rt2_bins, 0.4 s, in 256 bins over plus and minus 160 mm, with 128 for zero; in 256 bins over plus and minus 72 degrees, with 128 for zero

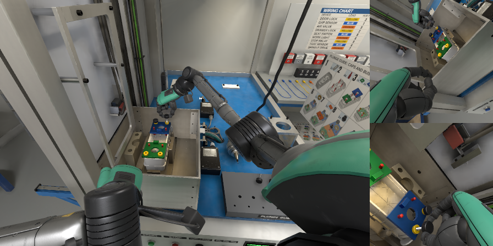R 643 -358 1006, 18 -9 -98, 55 83 2, 9, tips 15 29 124, 16 62 126, 7 45 63, -10 43 56, -22 42 51. L 319 -63 1072, 26 25 -93, -83 55 -9, 0, tips 33 -78 95, 29 -110 121, 5 -40 64, -10 -37 59, -22 -38 54. Base. Head -36 36. Camera 83 -51 1438, 65 -47 -60, -58 -81 2

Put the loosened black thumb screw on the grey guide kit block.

0 94 124 156 134 133 117 255 128 125 129 127 130 129 128 128 128 128 128 128 128 128 129 128 128 128 128 128 128 255 128 128 128 128 128 128 128 128 128 128 128 128 128 128 128 128 128 128 128 128
